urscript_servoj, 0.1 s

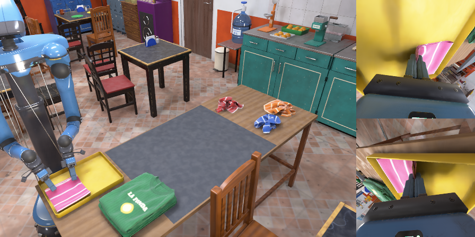R joints -12 -5 114 4 -76 -81, 505 -112 835, 52 18 -84, -85 -1 -53, 6. L joints -29 0 107 -6 -75 -64, 506 7 835, 52 -17 -84, 85 0 53, 6. Torso joints 657. Base. Camera 1776 -199 1981, -65 51 -56, 64 77 -3
servoj([-0.2029, -0.0923, 1.9845, 0.0721, -1.3188, -1.4222]) # right
rq_move(239) # right
servoj([-0.5000, 0.0083, 1.8758, -0.0989, -1.3134, -1.1228]) # left
rq_move(239) # left
set_torso([0.657])
set_base([0.000, 0.000, 0.0000])

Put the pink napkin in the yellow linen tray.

servoj([-0.2097, -0.1403, 2.0007, 0.0589, -1.2195, -1.4263]) # right
rq_move(255) # right
servoj([-0.5245, -0.0352, 1.8899, -0.1467, -1.2268, -1.0977]) # left
rq_move(240) # left
